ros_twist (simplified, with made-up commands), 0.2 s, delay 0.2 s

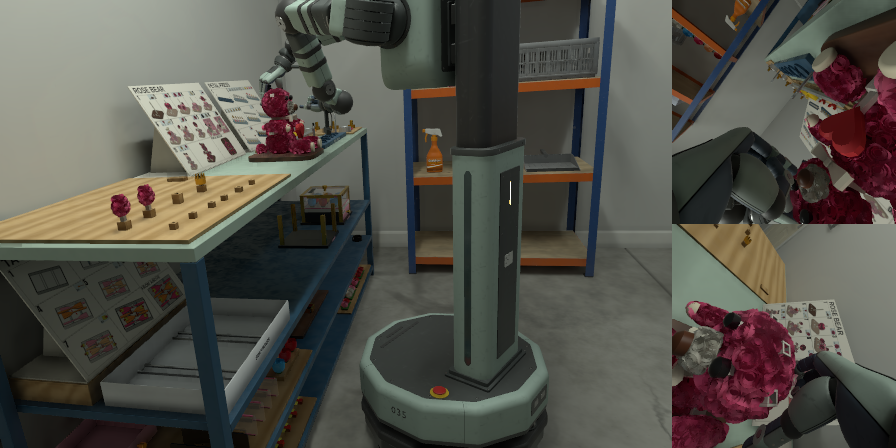R 686 0 968, 24 -3 -97, 19 98 2, 54, tips 12 -10 103, 20 75 108, 5 37 62, -8 34 55. L 564 -31 945, 93 36 0, -36 93 -2, 0, tips 18 -37 67, 14 -42 105, 5 -37 62, -8 -34 56. Base. Camera -654 1120 1026, 66 -69 -28, -73 -68 -7

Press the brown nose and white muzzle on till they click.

right_twist: {linear: {x: 0.000, y: 0.000, z: 0.000}, angular: {x: 0.00, y: 0.00, z: 0.00}}
right_gripper: {position: 0.059}
right_thumb: {thumb_x: 0.000, thumb_y: 0.000, thumb_z: 0.000}
right_index: {index_x: -0.009, index_y: 0.025, index_z: -0.007}
right_middle: {middle_x: 0.000, middle_y: 0.000, middle_z: 0.000}
right_ring: {ring_x: 0.000, ring_y: 0.000, ring_z: 0.000}
left_twist: {linear: {x: -0.002, y: 0.000, z: 0.001}, angular: {x: -0.01, y: 0.01, z: 0.04}}
left_gripper: {position: 0.000}
left_thumb: {thumb_x: 0.000, thumb_y: 0.000, thumb_z: 0.000}
left_index: {index_x: 0.000, index_y: 0.000, index_z: 0.000}
left_middle: {middle_x: 0.000, middle_y: 0.000, middle_z: 0.000}
left_ring: {ring_x: 0.000, ring_y: 0.000, ring_z: 0.000}
cmd_vel: {linear: {x: 0.000, y: 0.000}, angular: {z: 0.00}}
